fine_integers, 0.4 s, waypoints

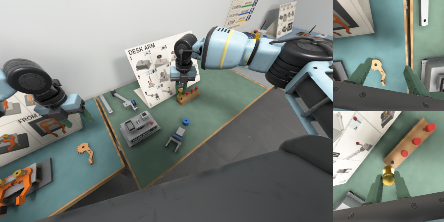R 601 -194 101, 0 0 -100, -20 -98 0, 25. L 507 258 111, -1 0 -100, 2 -100 0, 70. Base. Head -14 52. Camera 194 -18 484, 60 -15 -79, -24 -97 0
60067,-19383,10130,31229,-3116,79,2490,50723,25762,11087,31414,284,-106,6969,0,0,0,-2437,9045

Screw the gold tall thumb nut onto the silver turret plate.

55938,-10924,12740,31092,3941,-43,7,50690,25781,11072,31409,285,-123,6969,11,0,-2,-2437,9044
